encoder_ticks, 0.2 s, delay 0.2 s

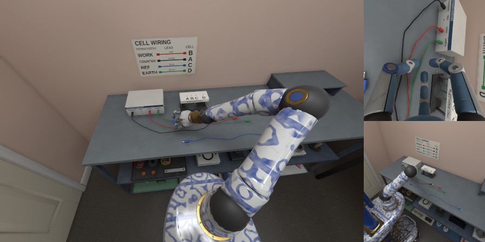R joints 54 44 63 130 -1 -6 1, 538 121 113, 53 53 -66, 85 -34 41, 26, tips 0 -21 146, 18 10 147, -18 11 147. Torso joints 587. Base. Camera 16 143 726, 64 -7 -77, -11 -99 0
2666,2553,2761,3526,2041,1979,2060,26,0,-21,146,18,10,147,-18,11,147,587,0,0,2048

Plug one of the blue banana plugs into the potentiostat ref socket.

2860,2756,2864,3416,1880,2375,1850,26,0,-21,146,18,10,147,-18,11,146,587,0,0,2048
